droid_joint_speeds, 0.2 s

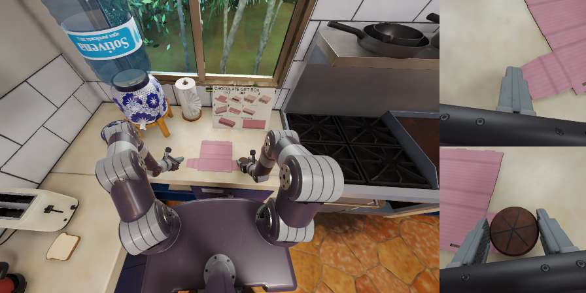R joints 4 22 87 76 164 51 -3, 430 -168 62, 71 16 -69, 24 -97 1, 65. L joints 25 59 33 93 124 51 -7, 470 221 41, 61 -43 -67, -58 -82 0, 0. Torso joints 901. Base. Camera 13 -2 864, 55 -2 -83, -4 -100 0

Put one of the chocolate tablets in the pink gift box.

[-0.69, 0.17, -0.12, -0.18, 0.04, -0.13, 0.08, 0.41, 0.00, 0.00, 0.00, 0.00, 0.00, 0.00, 0.00, 1.00, 0.000, 0.000, 0.000, 0.00]
